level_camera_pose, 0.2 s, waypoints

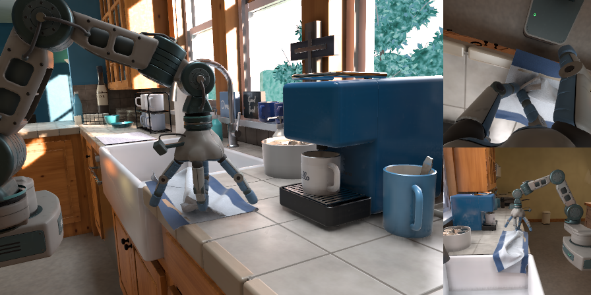R -53 249 761, 0 100 0, 7 0 100, 0, tips 0 -6 159, 107 0 151, 0 12 159, -107 0 151. Camera 285, -1 17 99, 100 5 0
R487562440500600500507500600000t500500500i500500500m500500500r500500500

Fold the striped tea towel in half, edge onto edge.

R486563439500600500498500600000t500507496i501500500m500489495
